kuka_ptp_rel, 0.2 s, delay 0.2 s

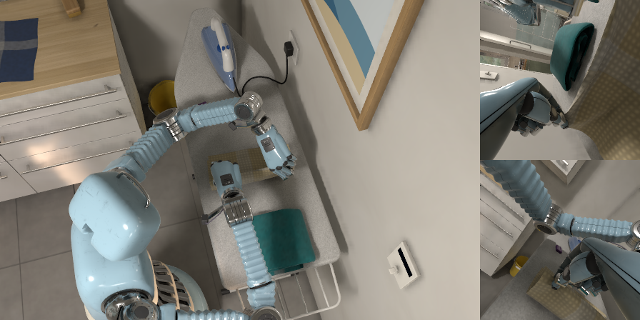R joints 76 30 -52 115 75 -55 4, 380 206 969, 0 14 -99, 1 99 14, 0, tips 17 80 126, 18 94 128, 6 67 80, -10 65 58, -22 62 51. L joints 49 55 -7 96 89 -81 -75, 598 191 968, 57 13 -81, 0 99 16, 0, tips 18 -81 126, 18 -96 127, 7 -71 80, -10 -64 58, -22 -62 51. Torso joints 309. Camera 289 -427 2337, 11 44 -89, 97 -26 -1

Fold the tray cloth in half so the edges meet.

R: PTP_REL {A1 -3.66, A2 2.02, A3 -0.71, A4 1.32, A5 -0.61, A6 2.07, A7 -2.67}
L: PTP_REL {A1 -0.98, A2 -1.40, A3 -2.01, A4 1.18, A5 -2.83, A6 1.65, A7 0.67}
